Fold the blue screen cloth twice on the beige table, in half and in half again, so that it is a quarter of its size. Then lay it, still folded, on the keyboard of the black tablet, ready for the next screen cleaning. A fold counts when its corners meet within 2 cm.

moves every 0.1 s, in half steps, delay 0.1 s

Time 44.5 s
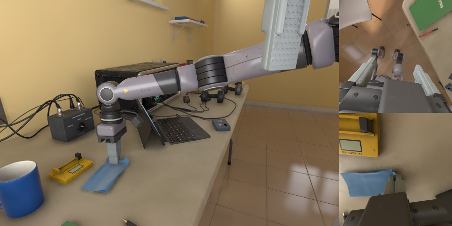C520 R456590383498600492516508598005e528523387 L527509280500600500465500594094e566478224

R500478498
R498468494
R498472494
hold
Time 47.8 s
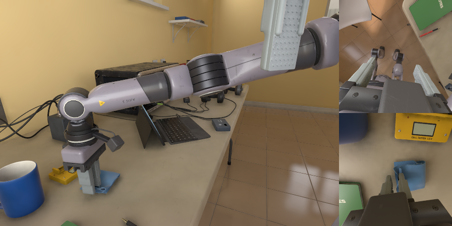C520 R451588350499600501517499599018e521521364 L527509280500600500465500594094e566478224

hold
R500490500498500498500
R500476504
R500464508500500498500
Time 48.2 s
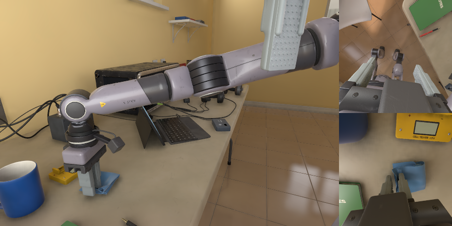C520 R451587350499600499517501599018e521521365 L527509280500600500465500594094e566478224

R503464516
R503476512
hold
hold
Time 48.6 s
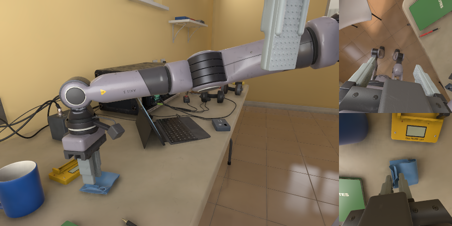C520 R452581352500600500517500599018e521519369 L527509280500600500465500594094e566478224

hold
R494508502500500502505
R488516505
R490522505500500504500
R496524500500498504500
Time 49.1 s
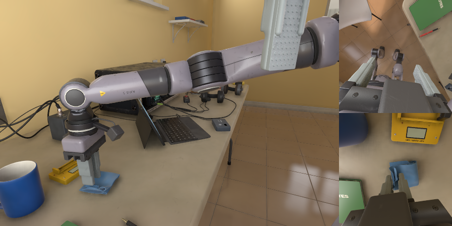C520 R450583353499600500517501598018e521519367 L527509280500600500465500594094e566478224

R498524502500500504500
R498522498
R498514496500500502500
R500504492
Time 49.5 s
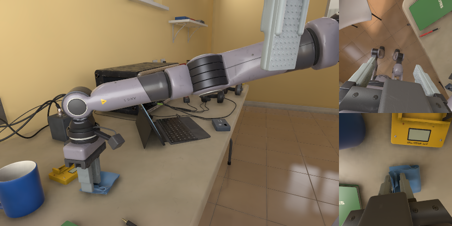C520 R450588353497600500517501599023e521521366 L527509280500600500465500594094e566478224

hold
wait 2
R500500500500500500477
hold
hold
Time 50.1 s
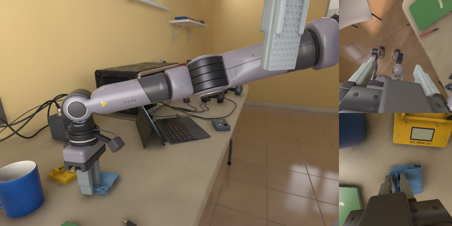C520 R450588352496600500517501599023e521521366 L527509280500600500465500594094e566478224

hold
hold
hold
R498498500
R496494500500500502500
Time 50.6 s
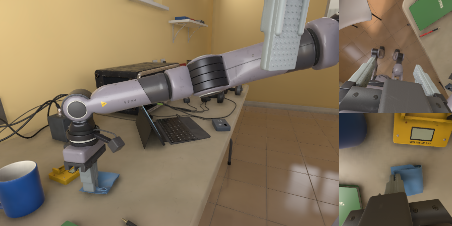C520 R450588352496600500517501599002e521521366 L527509280500600500465500594094e566478224

R494492500500500504500
R492496502500500504500
hold
R496500500498500502500
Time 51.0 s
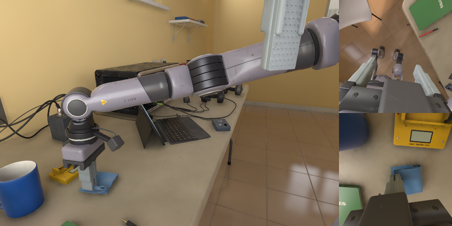C520 R449587352494600500517501599002e521521366 L527509280500600500465500594094e566478224

hold
hold
hold
R500502500
R498504500500500502514
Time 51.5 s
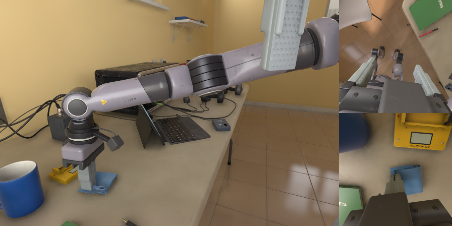C520 R448587352493600499517502599002e522521367 L527509280500600500465500594094e566478224

hold
hold
hold
hold
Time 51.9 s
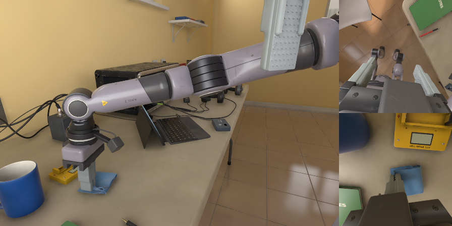C520 R448588352492600499517502599002e522521367 L527509280500600500465500594094e566478224

hold
R500498498
R500496494
R499494490
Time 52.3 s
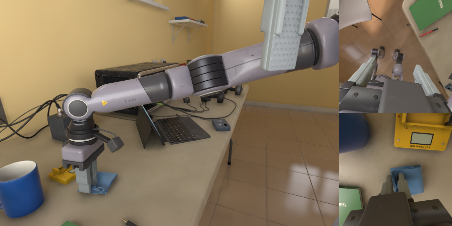C520 R448588352492600499517502599016e522521367 L527509280500600500465500594094e566478224

R499498486
R497502486
R497506486500500502500
R497506486
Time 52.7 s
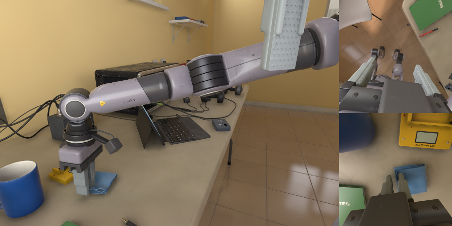C520 R447587349492600499517502599016e521521365 L527509280500600500465500594094e566478224

R497508490500500502500
R498506492500500502500
hold
hold
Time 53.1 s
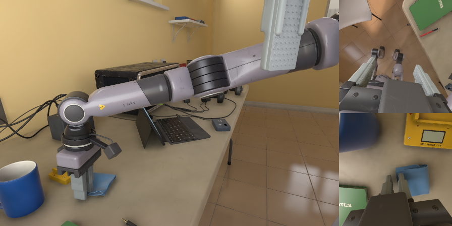C520 R447589347491600499517502599016e521522363 L527509280500600500465500594094e566478224

R500488502500500498500
R502474504500500496500
R507464510500500492500
R511466515499500490500
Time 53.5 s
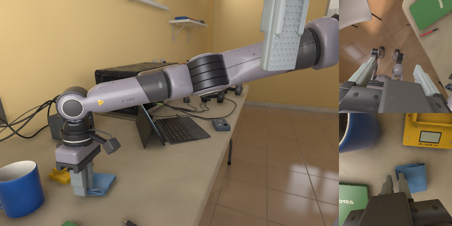C520 R447585348492600499516502599016e521520364 L527509280500600500465500594094e566478224

R509478512
hold
hold
hold
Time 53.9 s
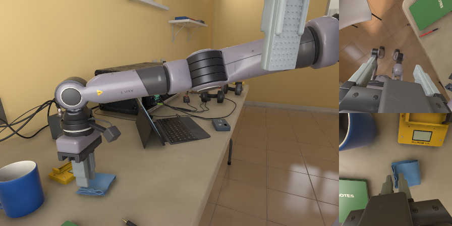C520 R449581350496600499517502599016e521518366 L527509280500600500465500594094e566478224

R502498502500514500518e502508504
R504494504500528502500
R506492508500544504500
R511492509498554504500
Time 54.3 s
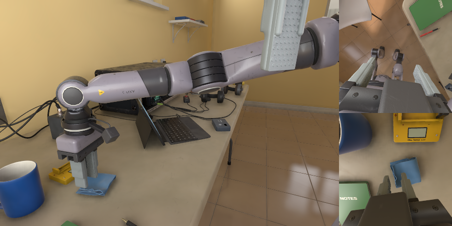C520 R449581350495600500529502596034e521520367 L527509280500600500465500594094e566478224

R512492507496560504500
R512494507496564504500
R515496509496566504500
R515498509496566506500
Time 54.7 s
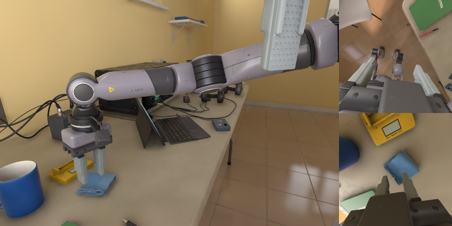C520 R452579352492600501567505574034e524522375 L527509280500600500465500594094e566478224

R515500511494566506500
R515502509494566506500e518518527
R513504509494566506500
R513508509492564506500
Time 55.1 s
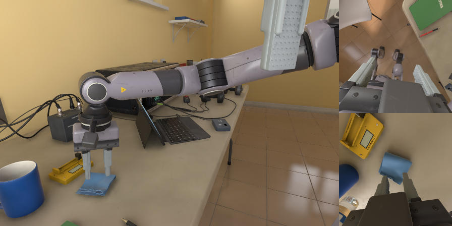C520 R455579354488599502593511535034e527525382 L527509280500600500465500594094e566478224

R513508509492560504500
R513508509492554504500
R508506506494542504500
R506506504496530502500
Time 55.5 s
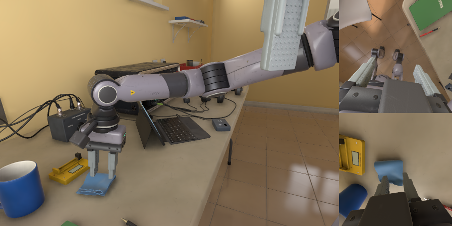C520 R457581356485599503599515494034e530527386 L527509280500600500465500594094e566478224

R502502502498516502500
hold
hold
hold
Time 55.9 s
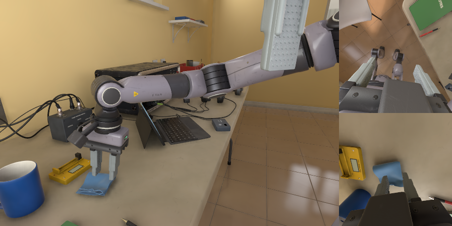C520 R458581356484599503597517483034e531528387 L527509280500600500465500594094e566478224

R506518504
R513534509500498500500
R512538507
R506528504
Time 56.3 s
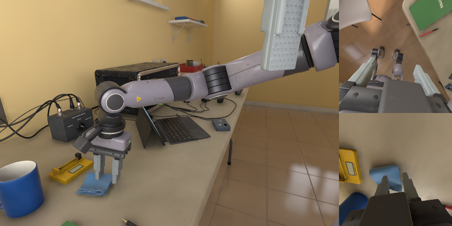C520 R459586358484599503597516484034e532529388 L527509280500600500465500594094e566478224

R502518500
R500514500
hold
hold
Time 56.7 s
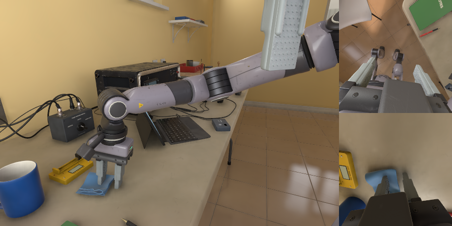C520 R460589358484599503597516484034e533531389 L527509280500600500465500594094e566478224

hold
R498506500500500500465
hold
hold
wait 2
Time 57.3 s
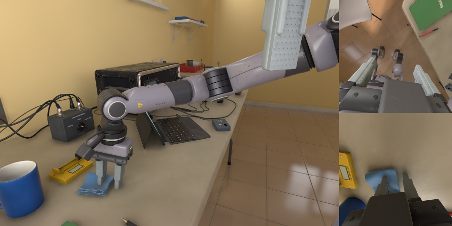C520 R460589358484599503597516484035e533531388 L527509280500600500465500594094e566478224

hold
hold
hold
R500498500
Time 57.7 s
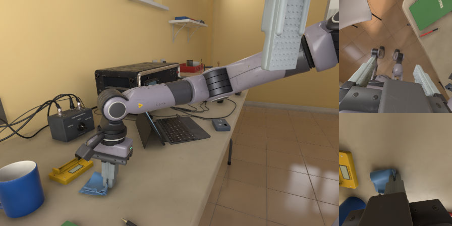C520 R459589357484599503597517484003e533531388 L527509280500600500465500594094e566478224

R500490500
R498480500
R494470500
R492472500
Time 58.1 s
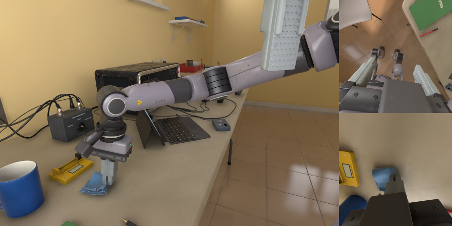C520 R459586357484599503597516484003e532530389 L527509280500600500465500594094e566478224

hold
R500498500
hold
hold
R502478508500496500500
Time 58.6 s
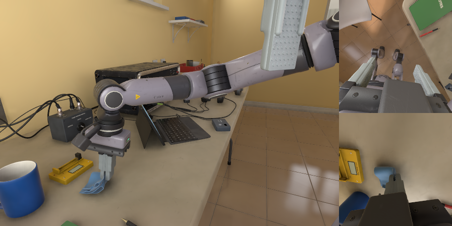C520 R458583357484599503597516484003e532529388 L527509280500600500465500594094e566478224

R507456516500494502500
R522438529498492504500
R542436540498492502500
R565440550498490502500
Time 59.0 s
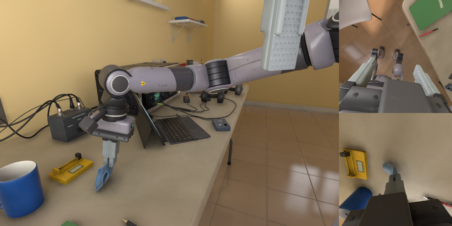C520 R461574362482598502598518489003e534526394 L527509280500600500465500594094e566478224

R581446551498488504500
R589454553498488504500
R593460553500488502500
R593468551500488502500
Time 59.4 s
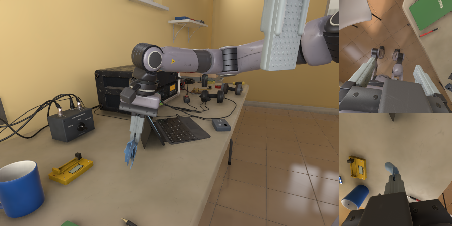C520 R478563372478598499598522496003e547517412 L527509280500600500465500594094e566478224

R593472553498488504500
R592476561498488504500
R586480573498488502500
R569488586498488502500
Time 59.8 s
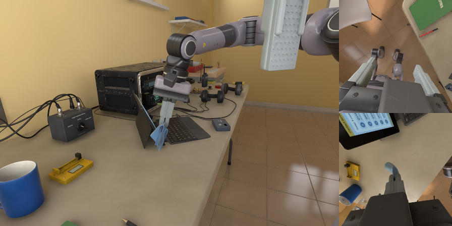C520 R497557384475597497597525505003e566494425 L527509280500600500465500594094e566478224

R550494597498488504500
R528504607500490506500
R513512611500490506500
R499520612500488504500
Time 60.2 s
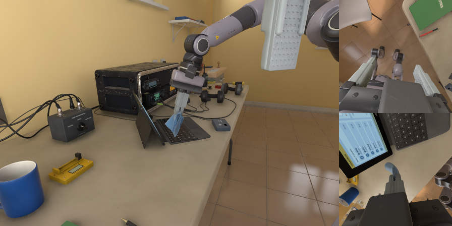C520 R506557405473596495595528512003e584475425 L527509280500600500465500594094e566478224

R490524611500488504500
R482530607502488506500
R478534603502488506500
R475538592502488506500
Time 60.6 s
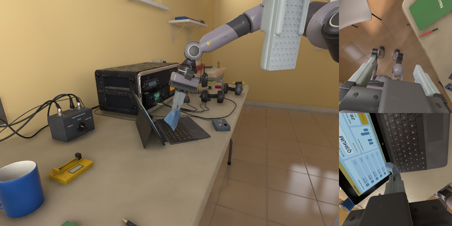C520 R504562427470595492593531520003e586479426 L527509280500600500465500594094e566478224

R476538578502490504500
R479536557502492504500
R486534539500494504500
R503534522500498508500
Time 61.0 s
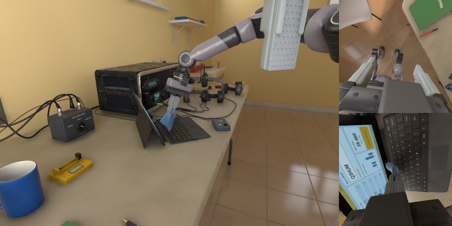C520 R499570442468594490590534526003e580487428 L527509280500600500465500594094e566478224

R519536513499500512500
R529536508497500512500
R531536508497500512500
R531536508497500512500
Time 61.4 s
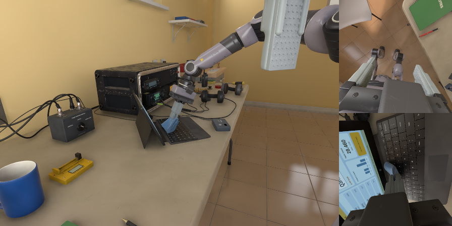C520 R503578445461591489588541526003e581489428 L527509280500600500465500594094e566478224

R529532508497500512500
R525526509496500508500
R520520507
R514512503
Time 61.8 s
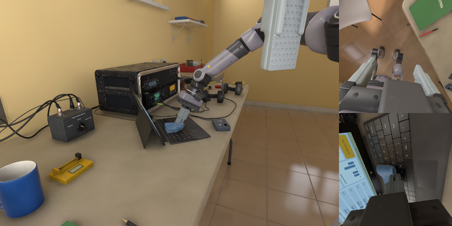C520 R509584447454588487584548524003e585492429 L527509280500600500465500594094e566478224

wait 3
R500500500500500500514
R500500500500500500511
hold
hold
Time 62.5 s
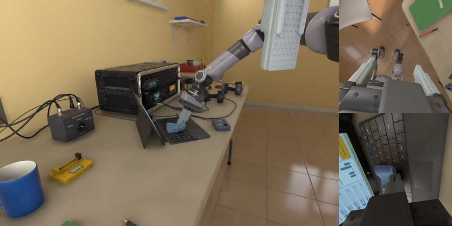C520 R510585447454588487584548524003e586492429 L527509280500600500465500594094e566478224

hold
hold
R504498502
R512496503
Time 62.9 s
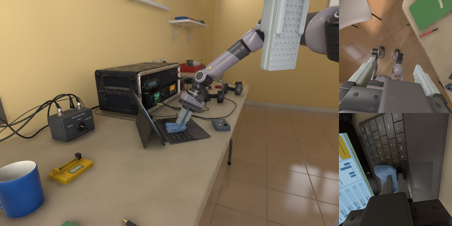C520 R510585447454588487584548524014e586492429 L527509280500600500465500594094e566478224

R524492507500500498500
R531486508502500494500
R528474506505498484500
R520458505509500475500
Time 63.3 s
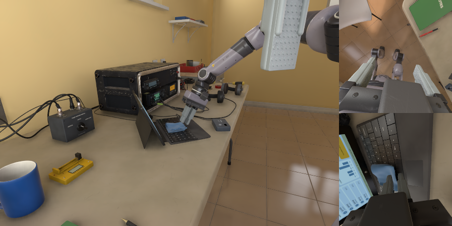C520 R515583448457589487586545525014e589490429 L527509280500600500465500594094e566478224

R508442502510500467540
R500426500510500465540
R494420498510500463540e475470489
R492422498510500465540
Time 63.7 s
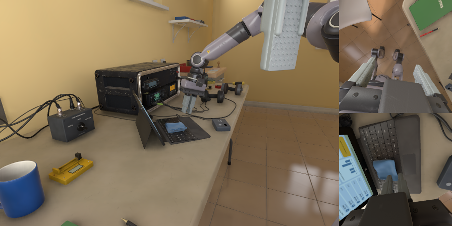C520 R517569449479597494594522528014e585480427 L527509280500600500465500594094e566478224

R490434499508500469540
R490450499507500478540
R492468498503500486540
hold
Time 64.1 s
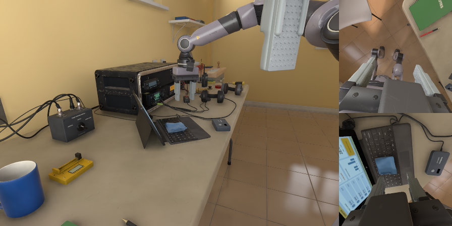C520 R515557448498600500596502528065e580478425 L527509280500600500465500594094e566478224

R498498500500500498500
hold
hold
hold
